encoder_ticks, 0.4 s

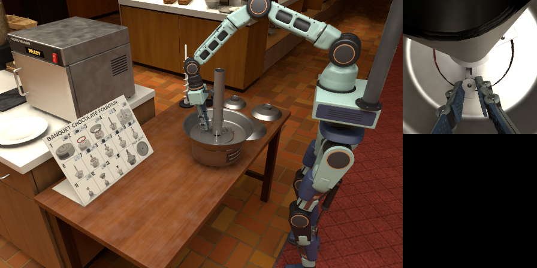R joints 5 65 22 77 -24 55 -160, 546 87 140, -23 -1 -97, -5 100 0, 23. Torso joints 451. Base. Camera 151 1313 923, 27 -80 -54, -95 -33 1
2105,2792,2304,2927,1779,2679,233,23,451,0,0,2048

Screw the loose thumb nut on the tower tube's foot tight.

2120,2768,2267,2960,1884,2627,419,17,450,0,0,2048
